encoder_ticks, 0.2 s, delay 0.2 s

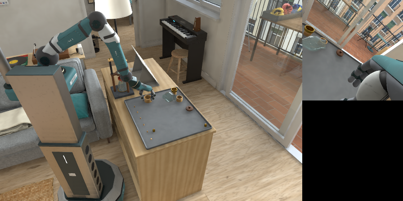R joints 80 55 113 -27 0, 170 -524 222, 1 -5 -100, 17 -98 5, 38, tips 15 20 125, 21 73 126, 4 74 126. Torso joints 914. Base. Camera -968 -638 1094, 79 6 -62, 5 -100 -4
2956,2672,3331,1737,2051,38,15,20,125,21,73,126,4,74,126,914,0,0,2048

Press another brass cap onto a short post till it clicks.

3046,2786,3224,1728,2049,38,15,21,125,21,73,126,4,74,126,914,0,0,2048
